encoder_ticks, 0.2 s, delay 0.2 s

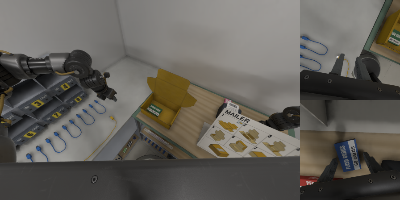R joints 82 81 -128 80 -44 6 -69, 316 -682 36, 1 0 -100, 33 95 0, 72. L joints 93 39 -101 118 -73 -13 -38, 500 227 206, 21 -9 -97, -43 -90 0, 32. Torso joints 829. Base. Head -1 54. Camera 123 -2 714, 58 -1 -81, -2 -100 0
2981,2969,592,2956,1546,2114,1262,72,3107,2494,896,3390,1219,1903,1617,32,829,0,0,2048,2035,2668

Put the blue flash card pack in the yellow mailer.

2962,2959,589,2941,1567,2124,1264,72,3107,2494,896,3390,1219,1903,1617,32,829,0,0,2048,2035,2668
